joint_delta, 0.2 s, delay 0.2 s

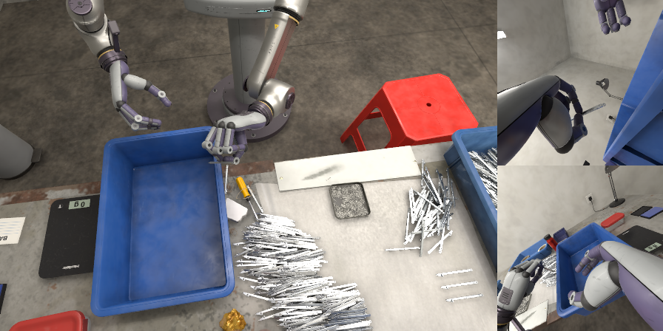R joints 5 49 67 54 26 -11, 724 -161 923, 20 85 -48, 94 -31 -16, 43, tips 17 25 136, 25 82 138, 6 85 138, -15 85 134. L joints -9 79 55 -34 -49 -26, 858 2 905, 92 -20 -34, -15 62 -77, 0, tips 18 -41 113, 23 -56 114, 6 -33 87, -11 -28 77. Camera 1131 94 1488, -43 -4 -90, -6 100 -2

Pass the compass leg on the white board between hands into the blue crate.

R481507464368540743492t500507499i500495500m500496500r500496500 L514479509259477662501t500498498i500503498m500500500r500500500
